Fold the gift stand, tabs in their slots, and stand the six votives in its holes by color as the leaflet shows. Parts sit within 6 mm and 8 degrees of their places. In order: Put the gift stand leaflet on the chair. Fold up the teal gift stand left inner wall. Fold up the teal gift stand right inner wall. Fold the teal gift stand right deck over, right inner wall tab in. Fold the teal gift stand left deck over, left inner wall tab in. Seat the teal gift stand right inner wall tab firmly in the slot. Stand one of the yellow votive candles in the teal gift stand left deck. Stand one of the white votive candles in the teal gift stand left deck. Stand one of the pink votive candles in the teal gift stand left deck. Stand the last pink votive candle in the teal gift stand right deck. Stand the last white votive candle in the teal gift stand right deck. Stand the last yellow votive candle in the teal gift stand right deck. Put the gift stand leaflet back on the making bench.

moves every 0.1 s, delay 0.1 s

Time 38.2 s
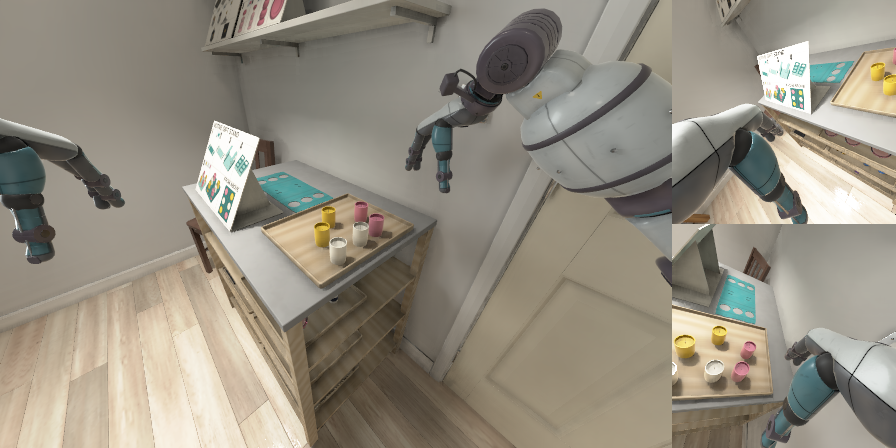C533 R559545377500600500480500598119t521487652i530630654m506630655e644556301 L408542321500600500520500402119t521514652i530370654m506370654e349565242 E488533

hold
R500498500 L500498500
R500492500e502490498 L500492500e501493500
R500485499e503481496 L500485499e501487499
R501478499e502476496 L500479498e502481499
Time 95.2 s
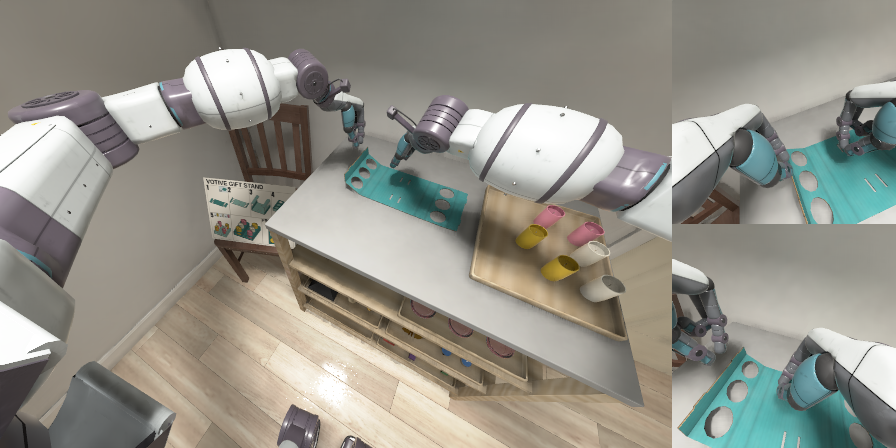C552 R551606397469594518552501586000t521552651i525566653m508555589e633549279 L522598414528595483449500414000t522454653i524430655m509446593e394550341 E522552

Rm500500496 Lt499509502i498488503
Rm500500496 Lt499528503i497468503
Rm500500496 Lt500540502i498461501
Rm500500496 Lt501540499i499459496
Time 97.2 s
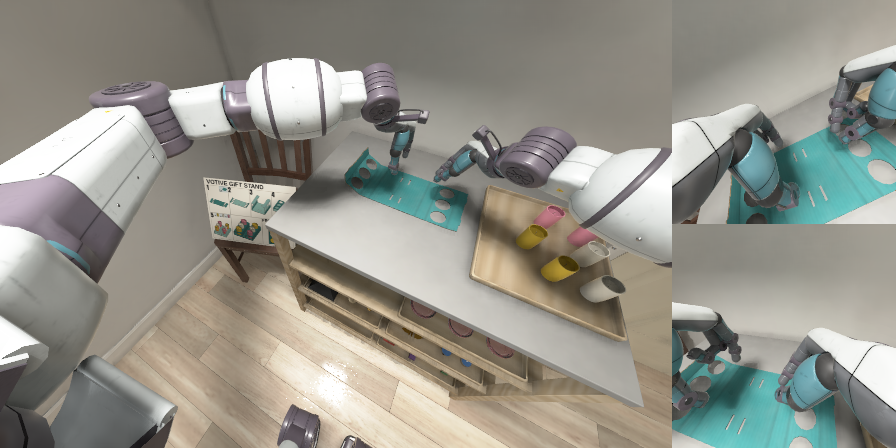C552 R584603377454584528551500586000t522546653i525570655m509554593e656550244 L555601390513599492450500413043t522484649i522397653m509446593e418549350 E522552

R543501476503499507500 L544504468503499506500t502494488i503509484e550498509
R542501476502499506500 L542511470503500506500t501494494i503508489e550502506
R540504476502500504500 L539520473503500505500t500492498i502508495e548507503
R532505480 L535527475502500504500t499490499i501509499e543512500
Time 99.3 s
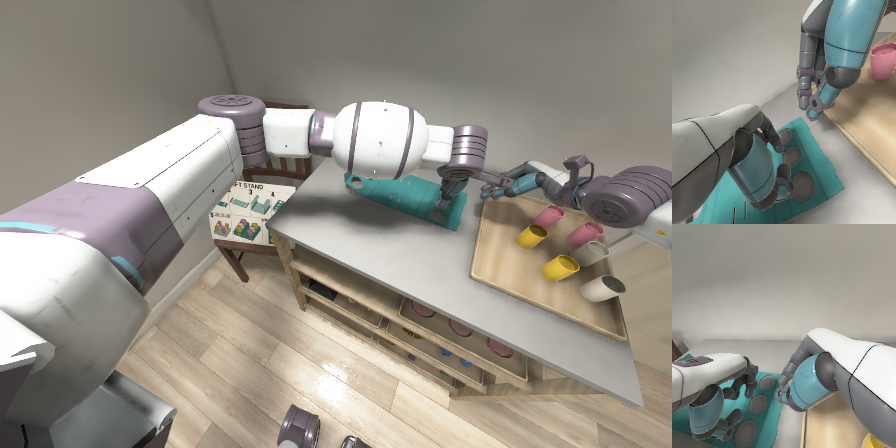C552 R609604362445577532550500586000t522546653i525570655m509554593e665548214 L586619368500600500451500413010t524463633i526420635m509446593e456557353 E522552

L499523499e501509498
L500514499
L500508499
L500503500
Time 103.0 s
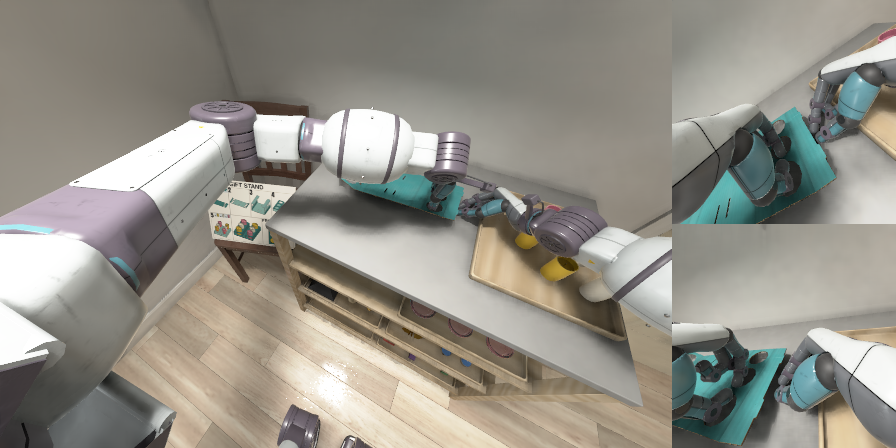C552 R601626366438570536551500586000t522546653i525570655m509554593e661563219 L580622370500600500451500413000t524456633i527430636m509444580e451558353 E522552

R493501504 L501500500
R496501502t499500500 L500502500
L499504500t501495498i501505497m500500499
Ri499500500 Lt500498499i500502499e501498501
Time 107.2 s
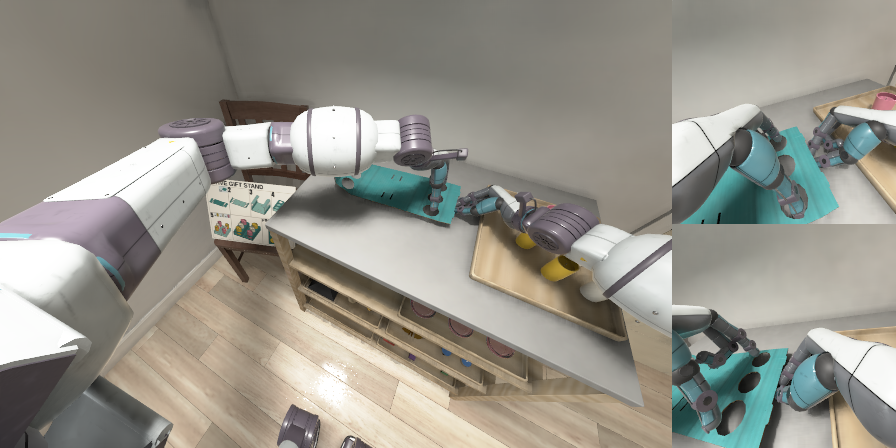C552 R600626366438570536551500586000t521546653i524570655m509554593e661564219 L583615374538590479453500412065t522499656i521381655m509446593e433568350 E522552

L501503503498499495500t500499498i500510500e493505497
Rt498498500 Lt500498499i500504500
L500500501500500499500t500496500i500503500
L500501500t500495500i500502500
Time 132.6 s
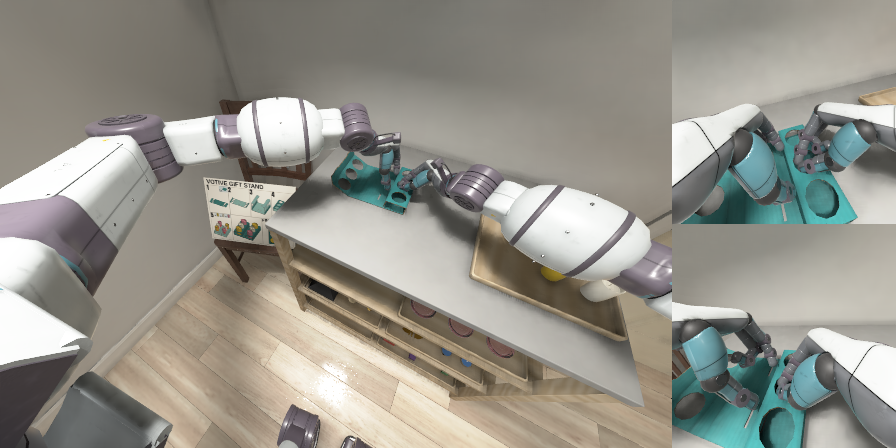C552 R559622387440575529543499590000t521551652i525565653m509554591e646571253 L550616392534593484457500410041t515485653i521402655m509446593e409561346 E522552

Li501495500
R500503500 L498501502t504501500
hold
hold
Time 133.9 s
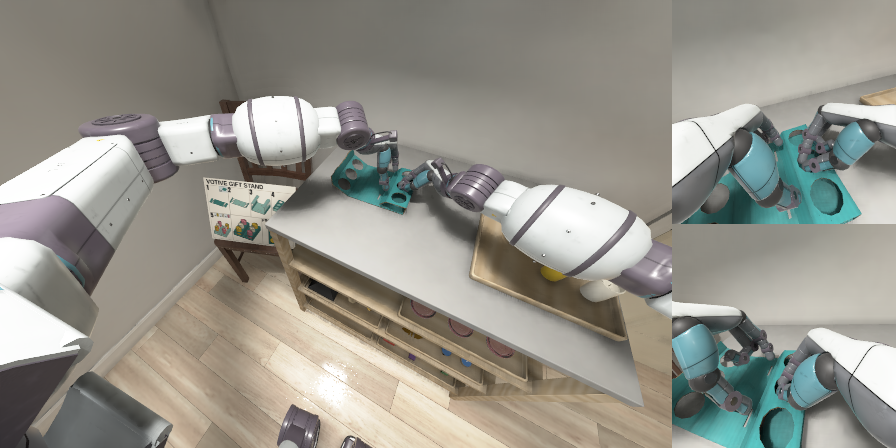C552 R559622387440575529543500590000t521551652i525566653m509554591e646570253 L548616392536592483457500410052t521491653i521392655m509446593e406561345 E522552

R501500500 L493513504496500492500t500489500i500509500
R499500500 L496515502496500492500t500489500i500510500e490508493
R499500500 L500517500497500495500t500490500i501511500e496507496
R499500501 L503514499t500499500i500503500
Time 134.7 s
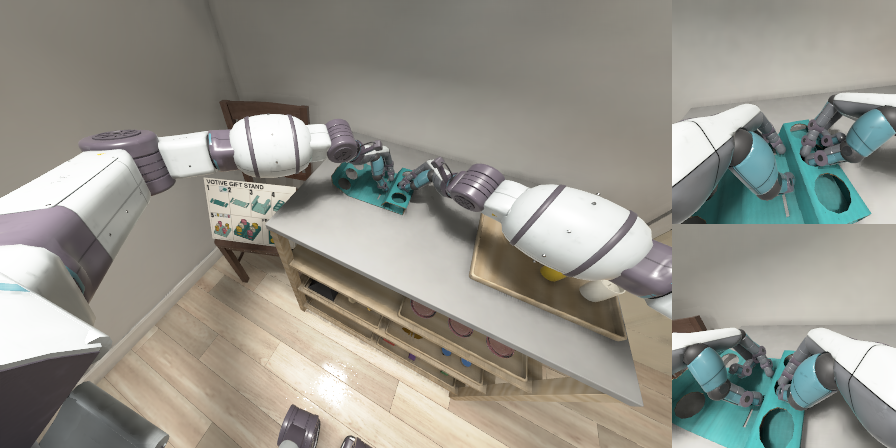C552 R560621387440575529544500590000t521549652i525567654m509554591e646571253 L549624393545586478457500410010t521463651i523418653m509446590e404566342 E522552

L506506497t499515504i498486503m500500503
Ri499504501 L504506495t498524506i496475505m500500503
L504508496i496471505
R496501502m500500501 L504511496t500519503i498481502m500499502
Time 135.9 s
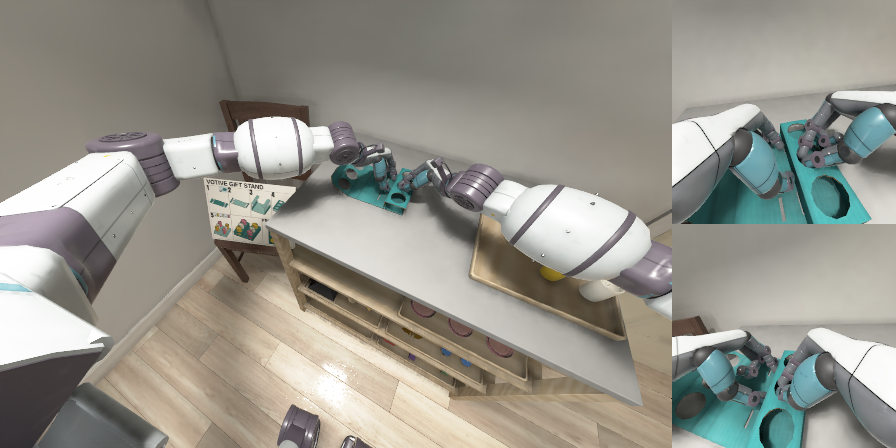C552 R559622387440575529544500590000t521549653i525566653m509554591e646571253 L550625394545587479456501410026t521470652i521402655m509446593e406567343 E522552

R496507502 Lt503528502i499503500
R496509502 L502513493i500504499
R497510502 L501512493t503527501i500504499
R498510502 L500509495i500504500
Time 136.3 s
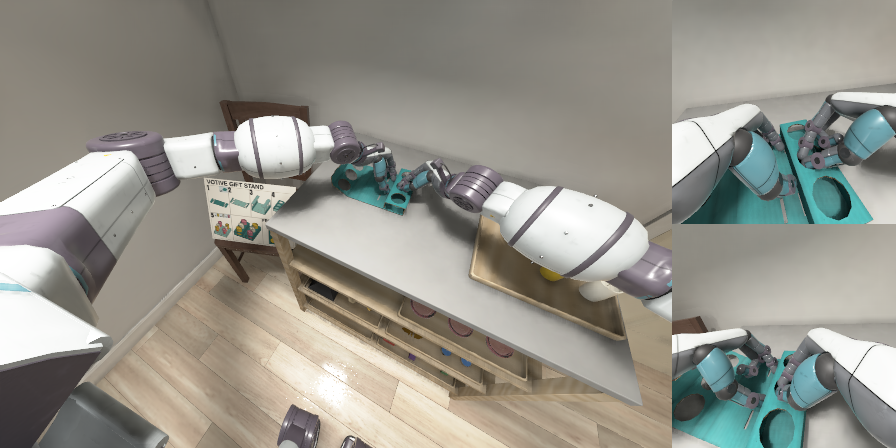C552 R559622387440574530544500590000t521549653i525565653m509554591e646572253 L550625394545587478456500410028t522474653i521406655m509446593e406567343 E522552

R498511502 L499506497
L498501499i500502500
L497497501t501504500
L498491503t500495500
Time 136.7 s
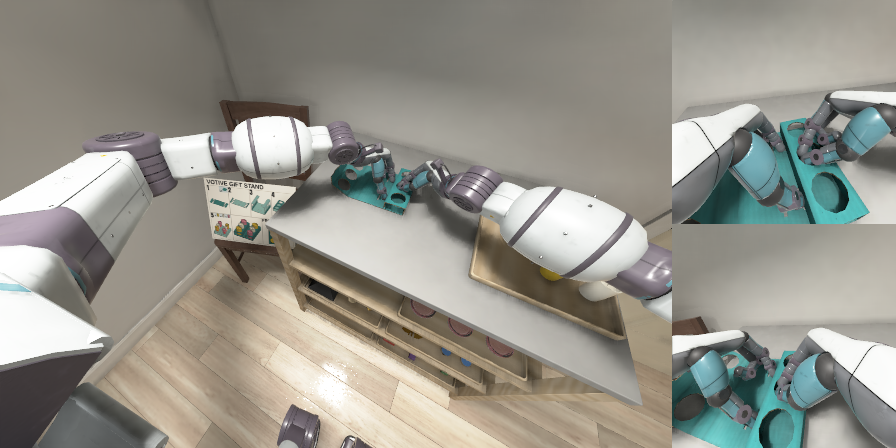C552 R559622387440574530544499590000t522549653i525565653m509554591e646572253 L548624393545587478456500410050t524498654i522409655m509446593e404567342 E522552

L499486503t498483500e497490502
L500483501500501500500t498480500e498488503
L501483501500502500500t499485499e499490502
L501490501t500492499
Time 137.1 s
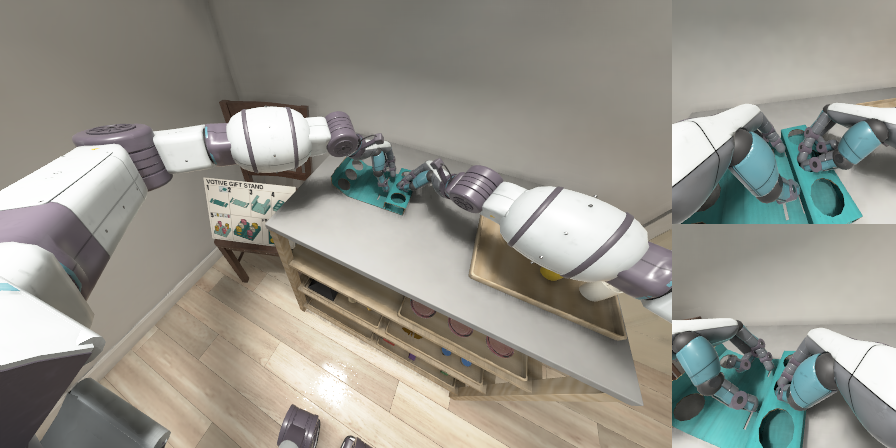C552 R559622387440574530544499590000t522548653i525565653m509554591e646572253 L548618393545587478455500411033t522480654i522409655m509446593e403564343 E522552

hold
hold
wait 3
L500502503
hold
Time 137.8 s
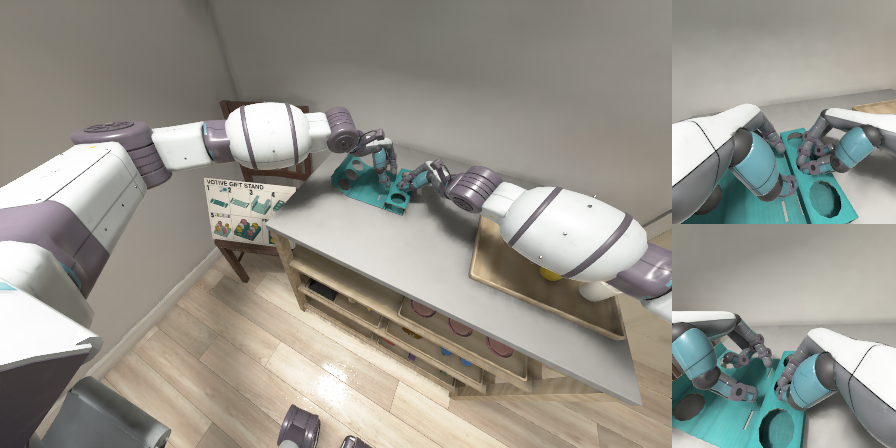C552 R559622387440574530544499590000t522548653i525564653m509554591e646572253 L548616393545587478455500411027t522475653i522409655m509446593e403563343 E522552

hold
hold
L505501499500499500500
L509500496
L509502495500499500500
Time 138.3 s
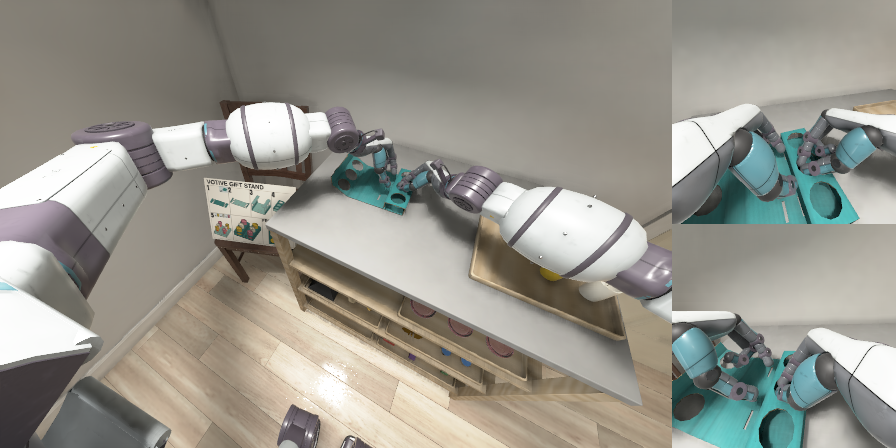C552 R559622387440574530544499590000t522548653i525564653m509554591e646572253 L549616393545587478455500411027t522475653i522409655m509446593e404563343 E522552

L507504497
L505508499
L503510500499500500500
L502511501
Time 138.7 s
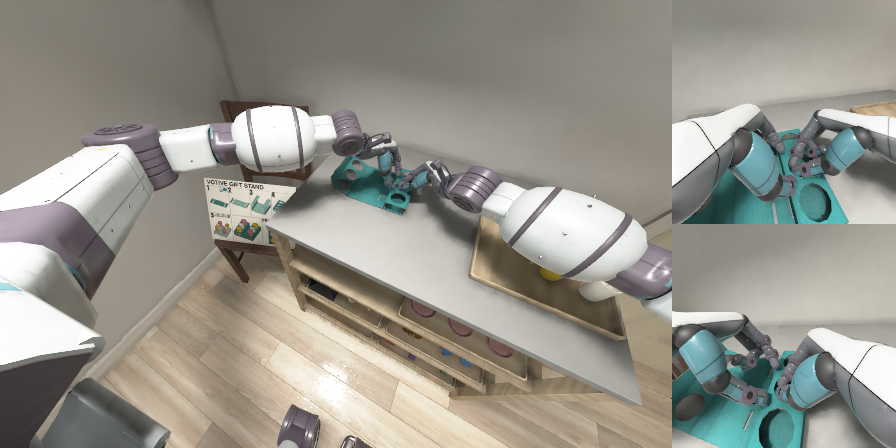C552 R559622388440574530544499590000t522548653i525564653m509554591e646572253 L552617391545587478456500410027t522475653i522409655m509446593e406565344 E522552

R498510502 L502514501
R499509502 L502516500t499500501
R499507502t500502500i499503501
R501504501t501510497i501495498m500500499 L502514500t498499501
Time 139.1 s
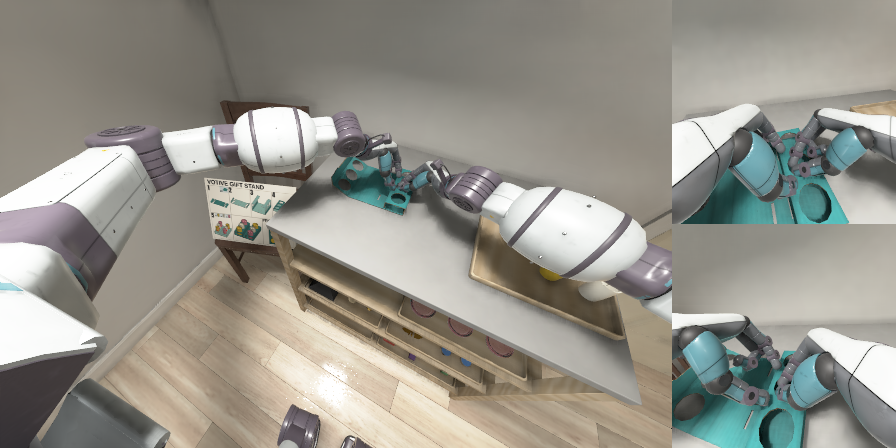C552 R559622388440574530544499590000t522549653i525565653m509554591e646572254 L553618391545586478456500410027t523475653i522409655m509446593e407565344 E522552

R502500499t502520493i503485494m500500496 L502511500
R503498499t503527488i504477489 L502506501e500499501
R504495500t504526489i504477489m500500496e503493499 L501502501t497499500
R503495499m500500496e503493499 L499498502
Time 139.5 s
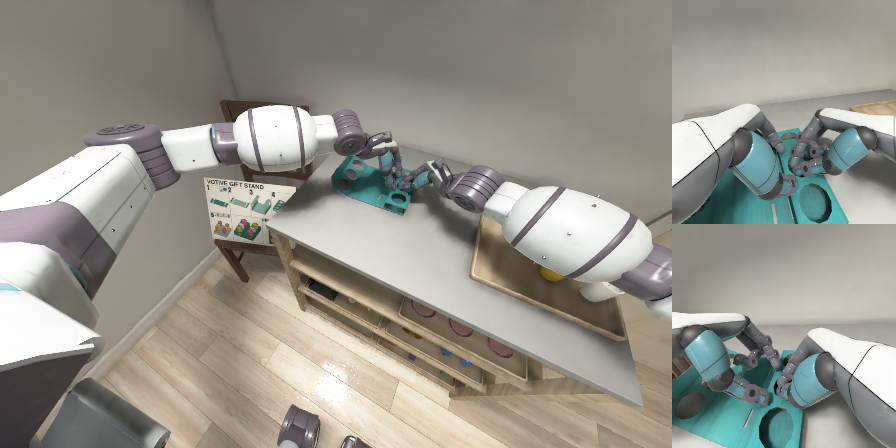C552 R560621386440574529544500590000t521553652i527565653m509554587e647570252 L553617391545586477456499410027t522476654i522410655m509446593e407563344 E522552

R502495499m500500496e502495499 L497495502
Rm500500496 L497496501t500500499
R500499500m500500496 Lt501500500
Rm500500497
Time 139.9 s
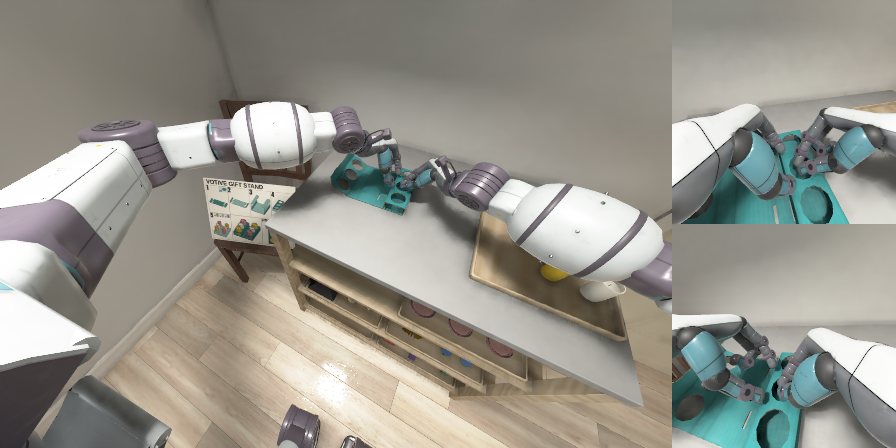C552 R560620386440574529544500590000t520553652i525565653m509554583e647569252 L552615391545587478456500410026t520474653i522409655m509446593e406562344 E522552

Rm500501497
Lt501500500
Rm500501499 L500500500
L500499499
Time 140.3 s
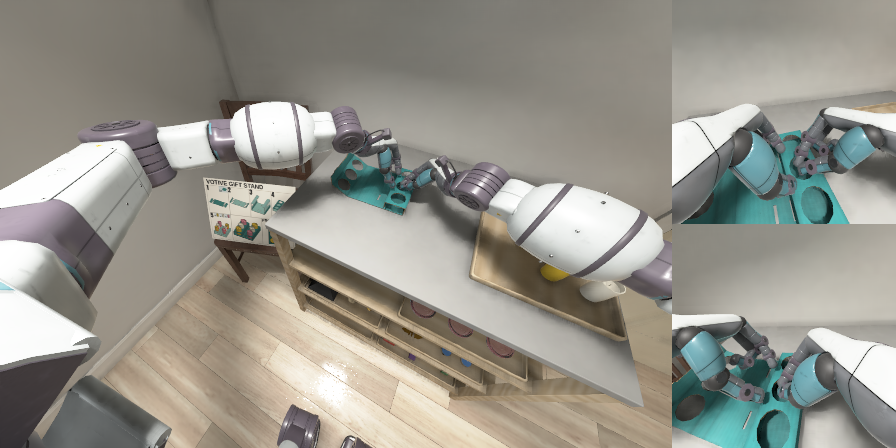C552 R560620386440574529544500590000t520553652i525565653m509555579e647569252 L552615391545587478456500410027t521474654i522409655m509446593e406562344 E522552

hold
L500500499
hold
hold
R500491499499501498500 L483489507499500498500t500498500i500501500
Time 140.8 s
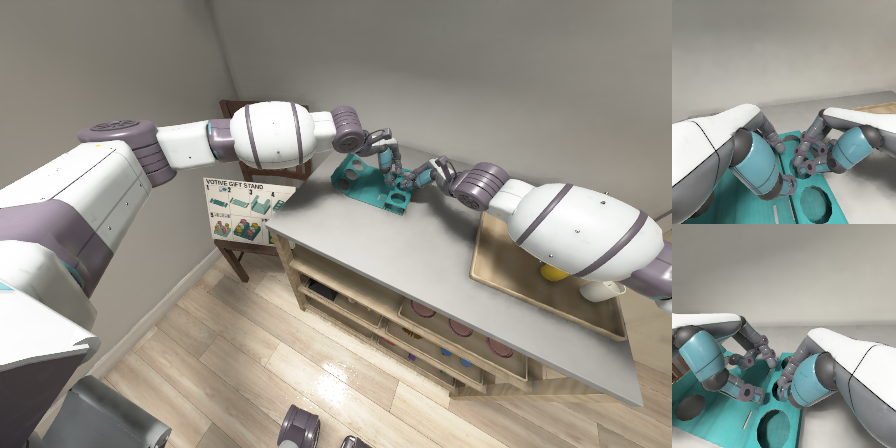C552 R560620386440574529544500590000t520553652i525565653m509556579e647569252 L552615391545587478456500410027t521474654i522409655m509446593e405562344 E522552

R499483499498501496500t505524490i504478490 L466479514498500496500t500495500i501504500
R494482501497500492500t503508496i501492496m500500502 L456477518497500494500t500494500i501505500
R489490503495499490500t502479502i498520502m500499506 L454485519497500494500t500495500i501505500e466489485
R488494505494499489500t502461502i497534502m500499513 L455491523497500495500t500495500i500504500e469490485
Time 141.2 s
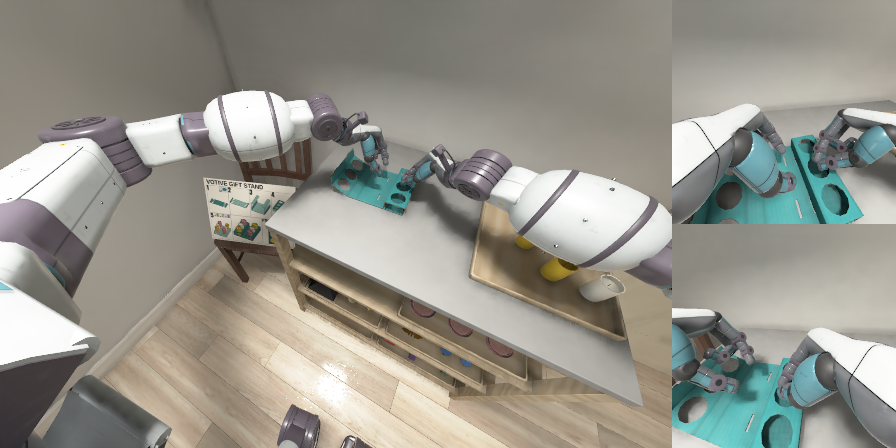C552 R559614386448581526544500590000t521549652i525568653m509555581e647563257 L536607398551582475456500410018t522469654i523414655m509446593e392558338 E522552

R489495507494500488500t501460502i497539502 L457496524497500495500t500495500i500504500e474494486
R489495507494500488500t500474499i498524499 L457499524497500495500t500495500i500504500
R488497506494500488500m500500502 L455500523498500496500t500495500i501504500
R487499507494500488500m500500501 L454501522498500496500t500495500i501505500
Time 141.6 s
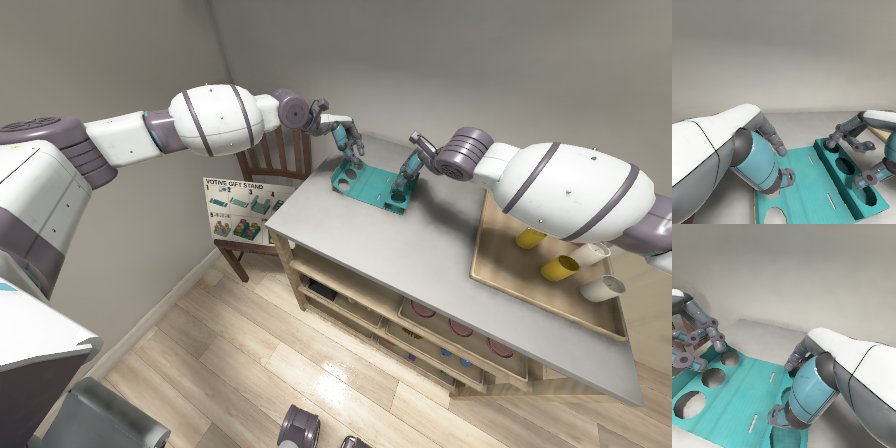C552 R555613388460590519544500590050t522511653i522606655m509555592e642558265 L519605406556578472456500410011t522463654i523419655m509446593e383556333 E522552

R487501507494500488500t500498500 L456505521498500496500t499495500i500504500
R487505507494500488500 L466519517498500497500t500495500i500504500e490507490
R487506507495500489500 L479532510499500498500t500495499i500504500e497511494
R490505506496500491500 L491535503t500495499i501504500e501513497
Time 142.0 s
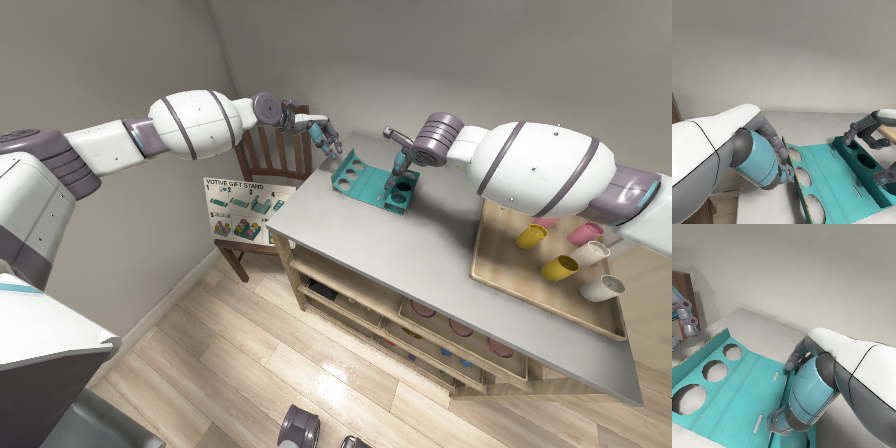C552 R550614391478597511544500590053t522507653i521608654m509555593e632552279 L502612415560574470456500410001t522456653i524424655m509446593e377560328 E522552

R492504504496500493500 L500528499t500496500i501505500e503511499
R496502502 L503515498i501505500
Lt500497500i500505500
Lt500496500i500505500
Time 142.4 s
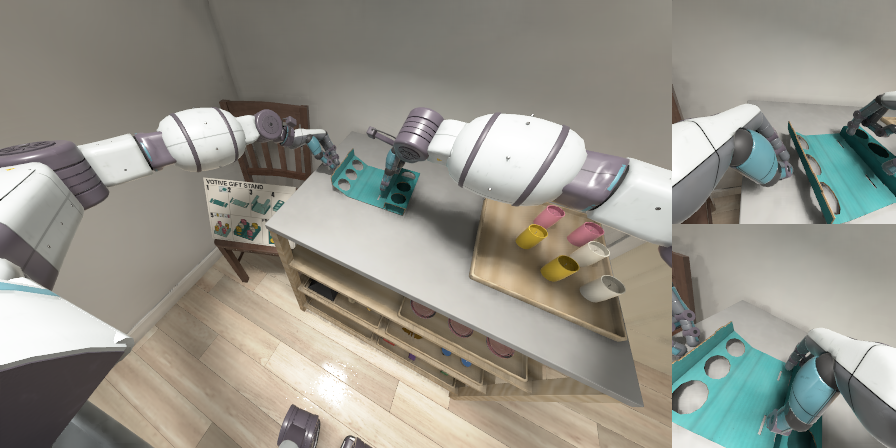C552 R548616392484599507544501590053t522507653i521608654m509555593e628551283 L502620414560574470456500410000t522452653i525430655m509446593e378563327 E522552

Lt500496500i501505500
R500502500 L501501500t500495498i501505498
R500512499 L504505499t501484494i503516494m500500497
R501521499 L507508497500501500500t502474490i504525489m500501496
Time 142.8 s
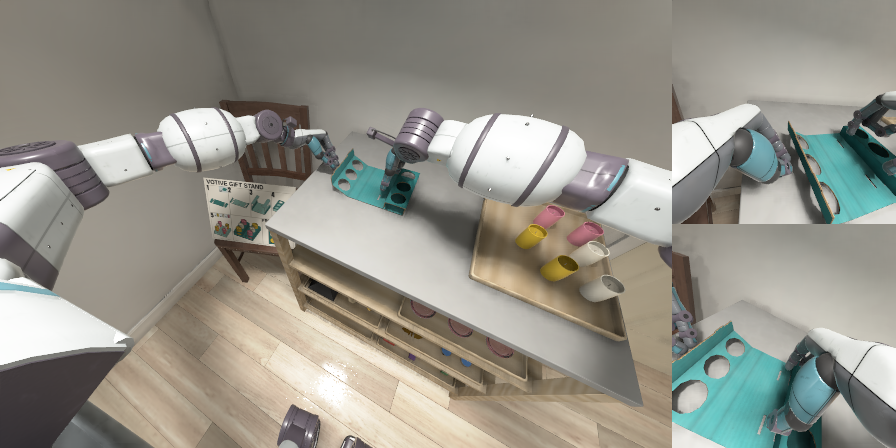C552 R548616392484598507544500590053t522507653i521608654m509555593e628551283 L502620414560574470456500410000t522450653i525434655m509446592e378563327 E522552

R501523499 L508510497t503471488i505529487m500500496
R500518500 L507510497m500500496
R500514501 L507510496t504473488m500500496
R500511501 L508508495m500500496
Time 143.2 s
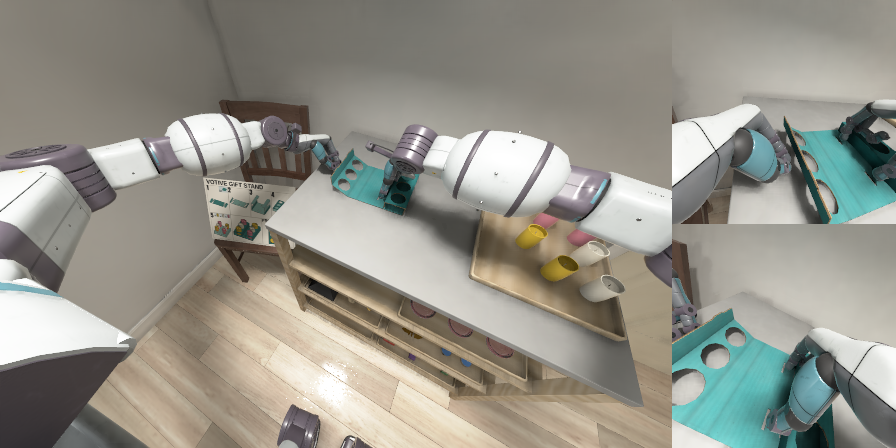C552 R548625392484598507544500590054t521507653i521607654m509555593e627556283 L506625413560574470455500411000t520447653i525435655m509446586e380566328 E522552

R501510499 L509505495m500500496
R501511499 L509501496m500500496
Rt500501500 L510496497m500500496
Ri500501501 L511490497m500499497
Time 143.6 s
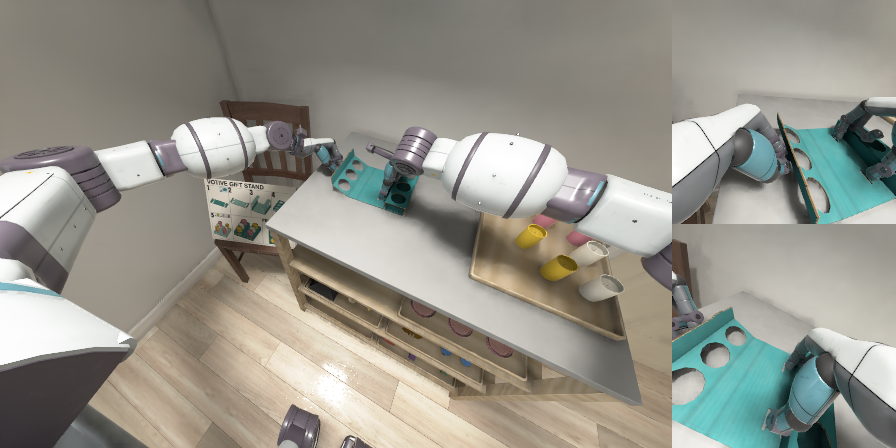C552 R548625392484598507544500590054t522507653i521608654m509555593e627556283 L509626411560574470455500411000t520447653i525435655m509446582e381567329 E522552

L513488496
L515488495m500499499e503491505
R501512500 L516490494m500499499
Rt500501501 L516492495
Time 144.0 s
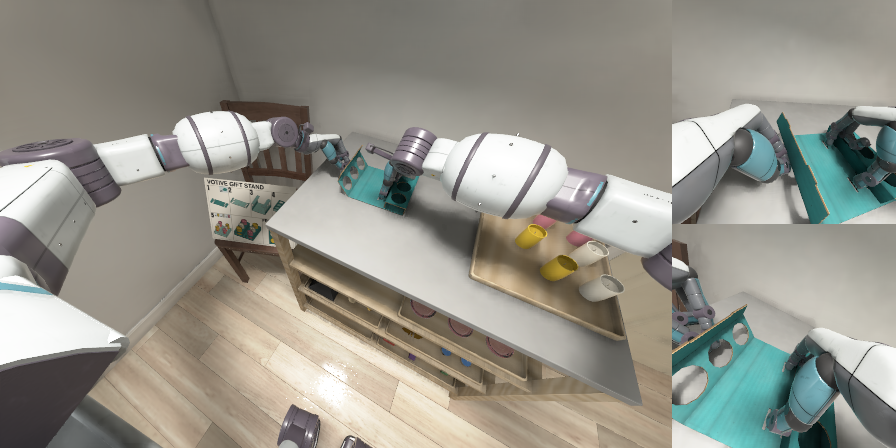C552 R548625393484598508544500590053t522507653i521607655m509555593e627556283 L515620408560574470455500411000t520447653i525435655m509444579e382563331 E522552

L516497494
L516501494
Rt499502500 L516505494
Rt500503500i500499500 L516507494
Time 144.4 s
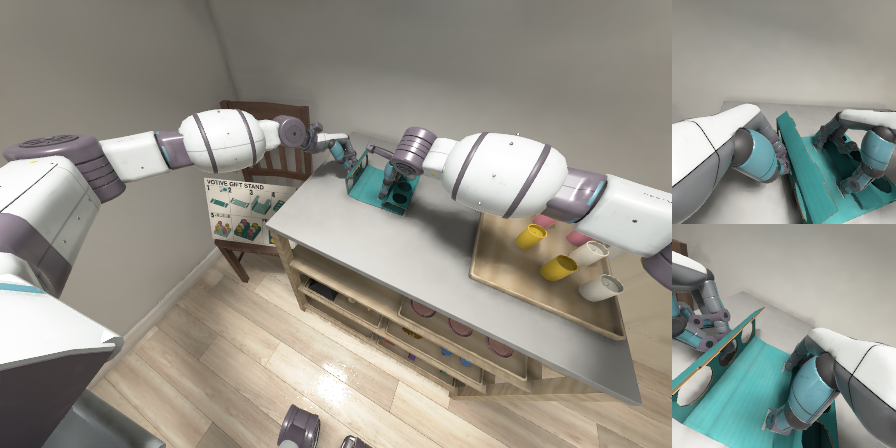C552 R548625393484598507544500590053t522507653i521607655m509555593e627556284 L522619405560574470455500410000t520447653i525435655m509444578e385563333 E522552

Rt500508500i500494500m500500497 L514506494
Rt500513500i501489500m500499496 L512502495
Rt500512500i501490500m500500496 L511497496
Rt500511500i501492500m500500496 L511493497
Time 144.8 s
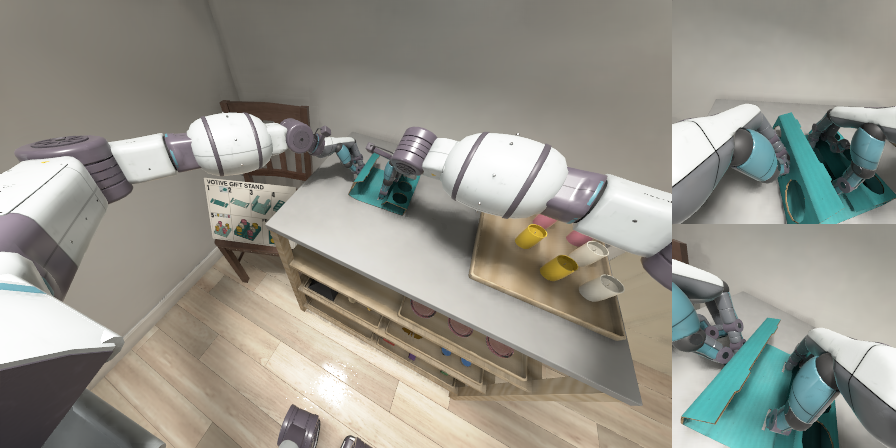C552 R548625392484598508544500590051t522509653i521606655m509554589e627556283 L527620402560574470455500411000t520447653i525435655m509444578e387564334 E522552

Rt500507500i501495500m500500496 L511492497e504494505
Rt500504500i500498500m500500496e499502501 L511494497
Rt500502500i500499500m500500496 L508500498
Ri500501500m500500498 L505505499
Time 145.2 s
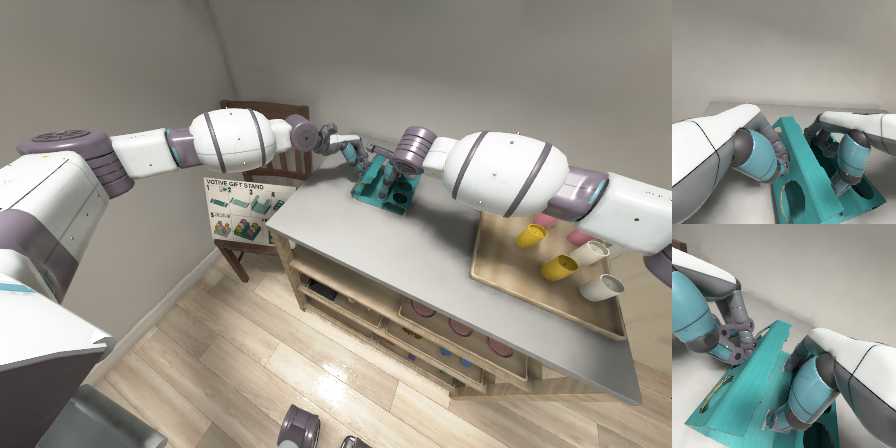C552 R548625392484598507544500590050t522510653i522605655m509555584e627555284 L530617401560574470455500411000t520447653i525435655m509444578e388562335 E522552

Rt499501500m500500501
Rt499500500m500500503
Ri499502500m500500504 L501503501
Rm500500504
